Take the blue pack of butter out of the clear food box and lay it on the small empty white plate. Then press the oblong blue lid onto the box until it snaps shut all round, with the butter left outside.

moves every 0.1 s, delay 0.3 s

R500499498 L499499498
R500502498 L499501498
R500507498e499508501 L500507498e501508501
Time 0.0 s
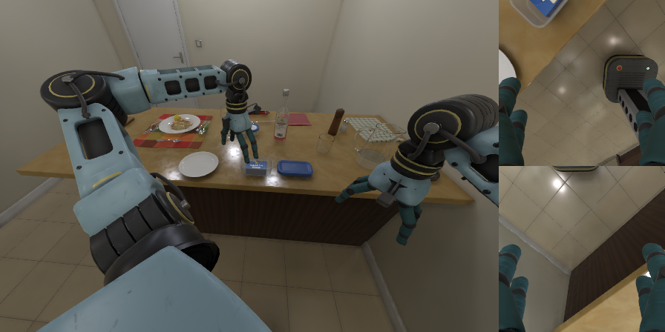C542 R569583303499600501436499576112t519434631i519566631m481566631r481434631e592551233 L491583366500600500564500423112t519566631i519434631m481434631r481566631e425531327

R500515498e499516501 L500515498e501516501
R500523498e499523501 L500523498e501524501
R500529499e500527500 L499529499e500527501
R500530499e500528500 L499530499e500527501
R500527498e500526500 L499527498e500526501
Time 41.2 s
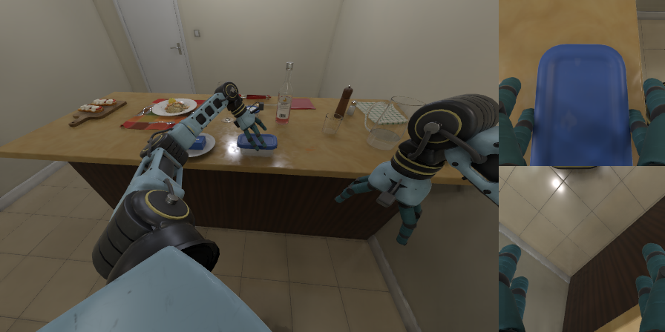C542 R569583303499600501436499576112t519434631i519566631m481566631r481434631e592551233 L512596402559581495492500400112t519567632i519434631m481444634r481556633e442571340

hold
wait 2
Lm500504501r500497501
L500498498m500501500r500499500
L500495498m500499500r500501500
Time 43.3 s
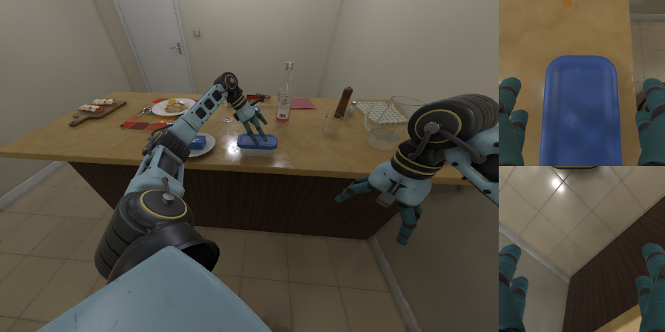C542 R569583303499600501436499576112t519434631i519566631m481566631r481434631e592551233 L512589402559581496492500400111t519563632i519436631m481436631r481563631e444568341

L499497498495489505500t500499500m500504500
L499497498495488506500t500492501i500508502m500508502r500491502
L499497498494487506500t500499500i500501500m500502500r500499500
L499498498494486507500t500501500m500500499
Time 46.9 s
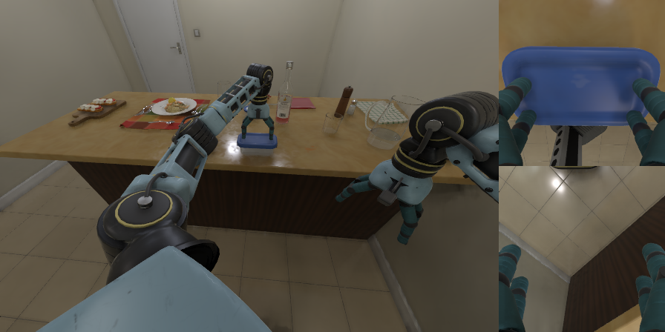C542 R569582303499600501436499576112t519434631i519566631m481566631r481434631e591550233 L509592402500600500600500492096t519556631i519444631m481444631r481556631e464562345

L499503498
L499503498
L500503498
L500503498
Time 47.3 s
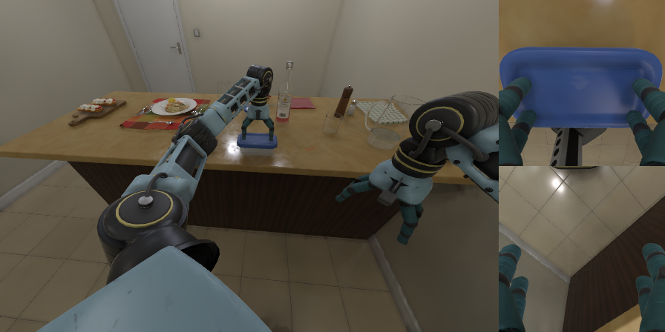C542 R569582303499600501436499576112t519434631i519566631m481566631r481434631e591550233 L509593402500600500600500492096t519556631i519444631m481444631r481556631e463563345

L500504498
L500504498
L500503498
L500503498
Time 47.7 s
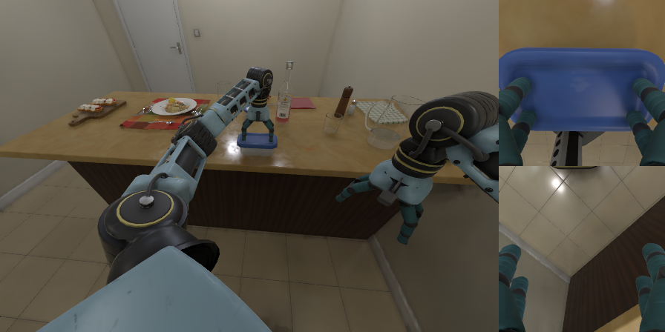C542 R569582303499600501436499576112t519434631i519566631m481566631r481434631e591550233 L509594402500600500600500492096t519556631i519444631m481444631r481556631e463563345

L500499499
hold
hold
hold
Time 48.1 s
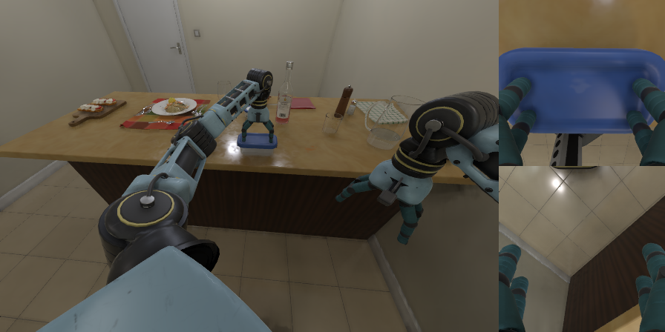C542 R569582303500600501436499576112t519434631i519566631m481566631r481434631e592550234 L509595402500600500600500492096t519556631i519444631m481444631r481556631e463564345

L499499498
hold
L499501498
L500503498
L500506498
L500509499
L500511499
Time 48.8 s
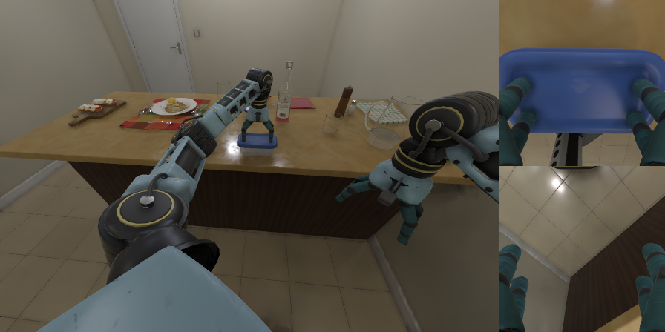C542 R569582303499600501436499576112t519434631i519566631m481566631r481434631e591550234 L509595402500600500600500492096t519556631i519444631m481444631r481556631e462564345

L500512499m500501501
L499513499
L499514499i500501500
hold
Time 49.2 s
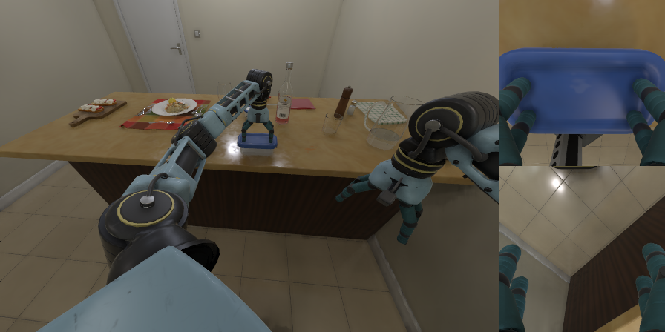C542 R569582303499600501436499576112t519434631i519566631m481566631r481434631e591550235 L509595403501600501600500492097t519556631i519443631m481443631r481556631e463564346

hold
L500515499
Lm500502501
Li500501501
L500514499
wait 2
L499515499i500502501
Lm500503502
hold
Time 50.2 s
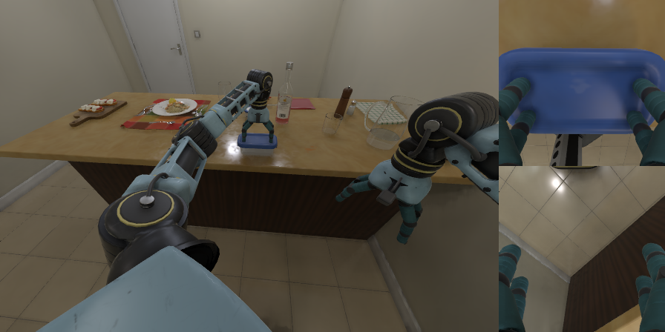C542 R569582303499600501436499576112t519434631i519566631m481566631r481434631e591550235 L509595403500600501600500492097t519556631i519444631m481443631r481556631e463564346

hold
Lr500500501
L500515500500500501500
L500515500500500502500
L500514500501500503500t500499500
L501515500501500504500m500503501
L501515500501500505500
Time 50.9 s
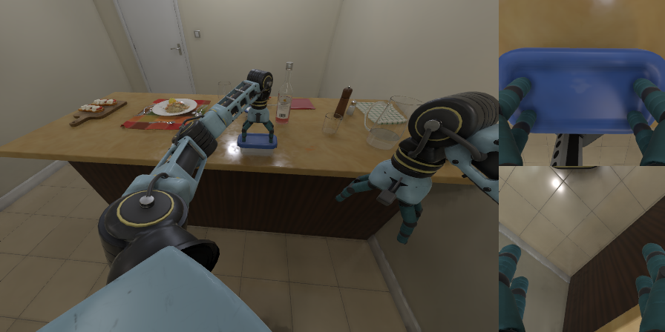C542 R569582304500600501436499576112t519434631i519566631m481566631r481434631e592550235 L509595403500600501600500492097t519557631i519444631m481444631r481557631e464564346

hold
Lr500498502
Lt499497501
L501516500m500502500
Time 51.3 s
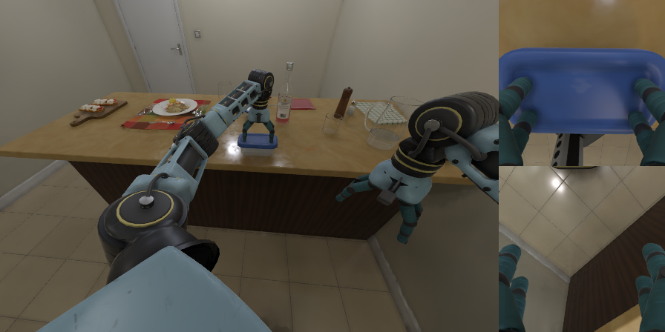C542 R570582304500600501436499576112t519434631i519566631m481566631r481434631e592550235 L509595403499600501600501492096t519557630i519445632m481445632r481557630e465564347

Li500500499r500497502
L501516500499500505500t500497501m500502500
L501515501497500506500
L501515501496500506500m500502501
L501516501496500506500i500500501
Li500500501
Lr500497501
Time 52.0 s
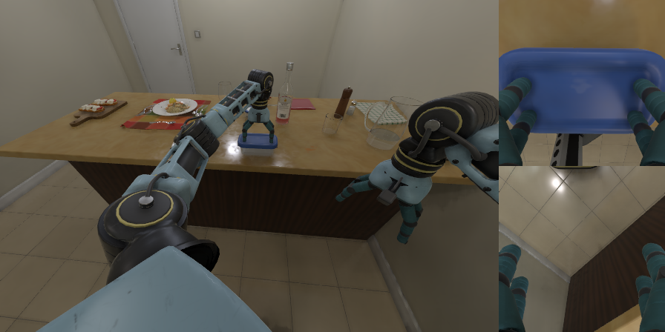C542 R570582304500600501436499577112t519434631i519566631m481566631r481434631e592550235 L509595404499600499600500492096t518557631i519444630m481444631r481557631e466563347

Lt500498502m500501500
L500517501498500505500
L500517501498500503500
L499517501497500501500r500498500
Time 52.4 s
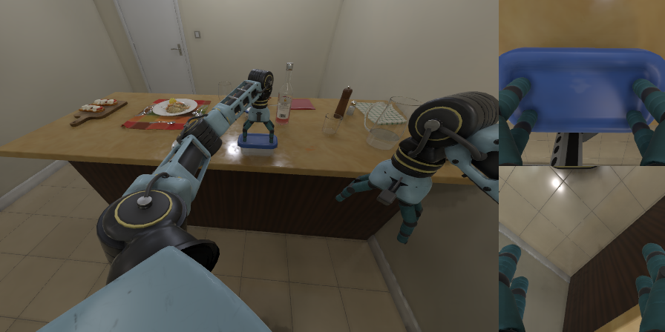C541 R570582304500600501436499576112t519434631i519566631m481566631r481434631e592550236 L510595404500600497600500492096t518556631i519444631m481445632r481556632e467563347

L499517501497499500500
L498517501497499499500m500501500
L498517501496499497500i500503501r500500499
L497517501496500497500r500502499
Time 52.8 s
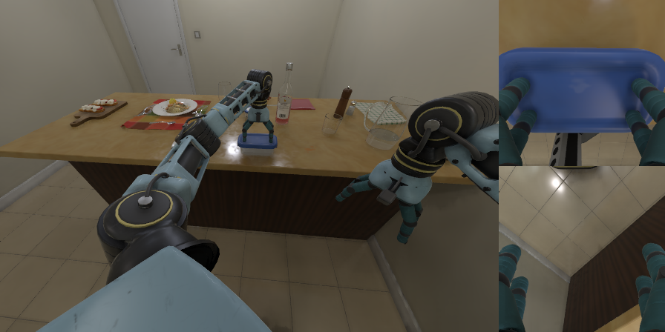C541 R570582304499600501436499576112t519434631i519566631m481566631r481434631e592550236 L509595404501600498600499492096t518555632i519443631m481444631r481555632e466563347

Lt500501499i500504502m500503501
L497516501i500505503
L497516501497499497500t500502499
Li500505503m500503501
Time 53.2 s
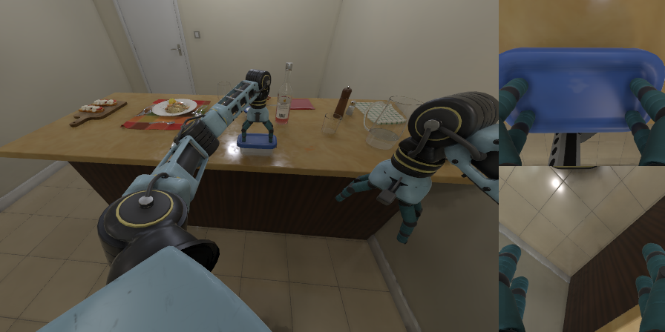C541 R569582304499600501436499576112t519434631i519566631m481566631r481434631e591550236 L509595404502600498600498492096t519554632i519442630m481443630r481555631e464563347

L497516501499499496500i500506503
L497516501500499496500t500502500m500503501
L497516500501499495500
L498516500501499495500i500506502
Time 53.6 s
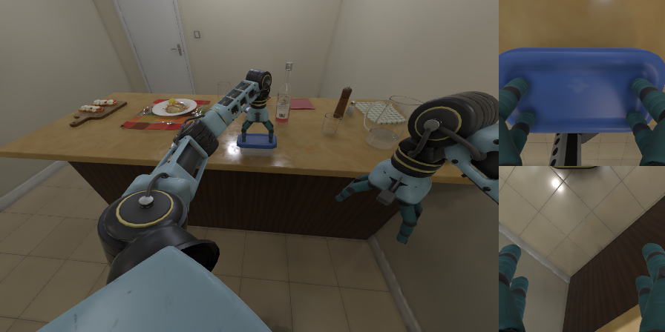C542 R569582304499600501436499576112t519434631i519566631m481566631r481434631e591550236 L509595404501600498600499492097t519555631i519442630m481443631r481556631e464563347

L498516501t500502499i500506502
L498516501m500503502
hold
Lt500499500i500507501
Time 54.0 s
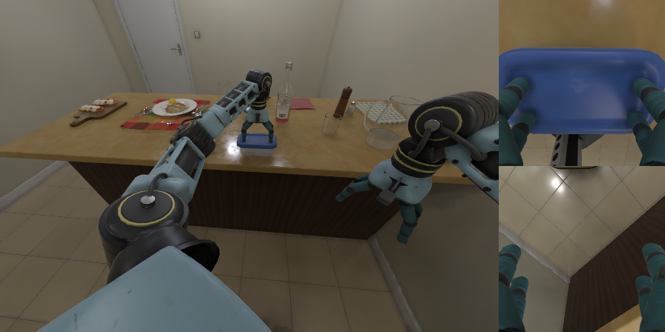C542 R569582304499600501436499576112t519434631i519566631m481566631r481434631e591550235 L509595403501600502600499492097t519556631i519443631m481444630r481556631e462564346

Li500507502
hold
Lr500499501
hold
Lm500503503
